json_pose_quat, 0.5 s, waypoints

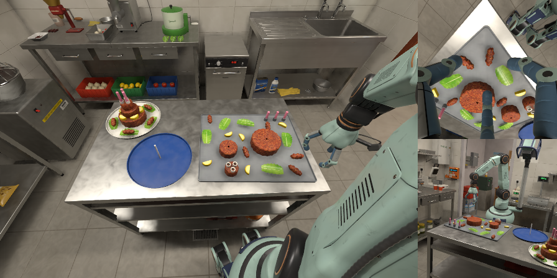R 212 -291 1015, -1 0 -100, -1 100 0, 73, tips 0 -50 146, 36 21 146, -36 21 146. Base. Head -20 52. Camera 45 185 1497, 59 -21 -78, -34 -94 0
{"arm": {"position": [0.212, -0.291, 1.015], "rotation": [0.006, 0.006, -1.000, 0.002], "gripper": 0.073, "thumb": [0.000, -0.050, 0.146], "index": [0.036, 0.021, 0.146], "middle": [-0.036, 0.021, 0.146]}, "base": [0.000, 0.000, 0.000], "head": [-0.342, 0.899]}

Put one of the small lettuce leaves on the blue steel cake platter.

{"arm": {"position": [0.273, -0.188, 0.908], "rotation": [-0.001, 0.014, -1.000, -0.001], "gripper": 0.074, "thumb": [0.000, -0.045, 0.146], "index": [0.038, 0.022, 0.146], "middle": [-0.038, 0.022, 0.146]}}
